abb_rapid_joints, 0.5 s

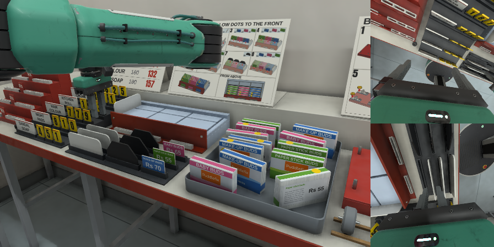R joints 80 32 -89 113 -100 89 3, 500 -81 941, 1 1 -100, -98 22 -1, 22. L joints 76 45 -57 107 87 -115 58, 557 250 1102, 0 0 -100, 0 -100 0, 110. Torso joints 655. Base. Camera -194 -627 1226, 87 32 -38, 33 -94 -5
T_ROB_R: MoveAbsJ [80.3,32.0,-88.6,113.0,-99.8,89.2,3.5], vmax, fine, tool0;
T_ROB_R: g_MoveTo 21.7;
T_ROB_L: MoveAbsJ [76.4,45.4,-56.8,106.7,87.0,-115.0,57.9], vmax, fine, tool0;
T_ROB_L: g_MoveTo 110.0;
Set_torso [655.0];
Set_base [0.0,0.0,0.0];

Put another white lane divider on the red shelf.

T_ROB_R: MoveAbsJ [77.7,31.9,-90.4,112.1,-102.9,87.1,3.3], vmax, fine, tool0;
Set_base [0.0,0.1,0.0];
